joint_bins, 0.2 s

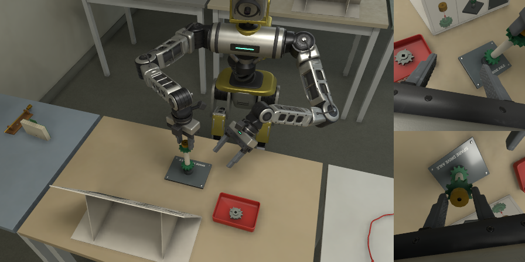R joints 93 26 -82 73 -90 100 -110, 534 -143 178, 0 0 -100, 40 92 0, 41. L joints 56 26 -54 102 -132 65 17, 544 -2 148, 55 -54 -64, -70 -71 0, 75. Torso joints 418. Base. Camera 1282 129 1070, -66 -20 -72, -24 97 -5

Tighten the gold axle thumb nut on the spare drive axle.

128 128 128 128 128 128 128 96 128 128 128 128 128 128 128 173 128 128 128 128
